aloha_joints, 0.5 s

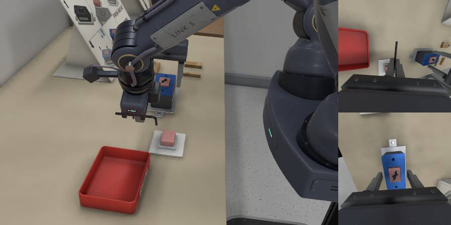R joints -1 43 22 100 -43 55 -41, 461 -89 66, 0 0 -100, 100 -1 0, 69. L joints 1 36 1 97 6 46 -4, 490 130 88, 1 -42 -91, 0 -91 42, 4. Torso joints 537. Base. Camera 376 770 521, 6 -84 -54, -99 -12 6
[0.023, 0.630, 0.023, 1.702, 0.098, 0.800, -0.075, 0.03, -0.025, 0.756, 0.378, 1.746, -0.748, 0.951, -0.713, 0.62, 0.537, 0.000, 0.000, 0.000]

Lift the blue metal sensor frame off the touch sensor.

[0.023, 0.630, 0.023, 1.702, 0.098, 0.800, -0.075, 0.00, -0.024, 0.757, 0.378, 1.745, -0.748, 0.952, -0.714, 0.47, 0.537, 0.000, 0.000, 0.000]
